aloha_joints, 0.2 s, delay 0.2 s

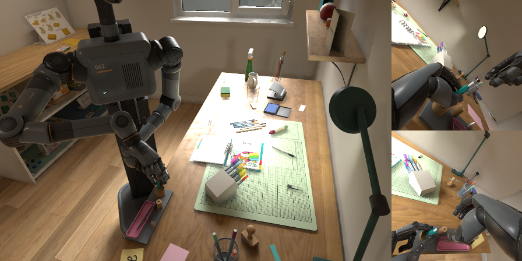R joints 56 47 -81 128 26 -68 70, 449 40 179, 0 0 -100, 85 53 0, 40, tips 17 19 124, 26 75 124, 6 75 125, -13 40 66. L joints -19 3 -53 97 77 79 7, 409 53 85, 100 -10 0, -10 -100 -1, 7, tips 17 -34 123, 25 -58 124, 6 -58 124, -14 -43 56. Torso joints 690. Base. Camera 1155 15 863, -78 22 -59, 30 95 -5
[-0.330, 0.057, -0.924, 1.691, 1.337, 1.387, 0.120, 0.07, 0.017, -0.034, 0.123, 0.025, -0.058, 0.124, 0.006, -0.058, 0.124, -0.014, -0.043, 0.056, 0.985, 0.813, -1.408, 2.232, 0.457, -1.190, 1.215, 0.42, 0.017, 0.019, 0.124, 0.026, 0.075, 0.124, 0.006, 0.075, 0.125, -0.013, 0.040, 0.066, 0.690, 0.000, 0.000, 0.000]

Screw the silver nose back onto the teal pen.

[-0.330, 0.056, -0.924, 1.692, 1.338, 1.387, 0.120, 0.00, 0.020, -0.059, 0.113, 0.024, -0.049, 0.120, 0.006, -0.041, 0.114, -0.013, -0.043, 0.056, 1.172, 0.939, -1.479, 2.060, 1.022, -0.676, 0.397, 0.41, 0.017, 0.019, 0.124, 0.026, 0.075, 0.124, 0.006, 0.076, 0.125, -0.013, 0.040, 0.066, 0.689, 0.000, 0.000, 0.000]
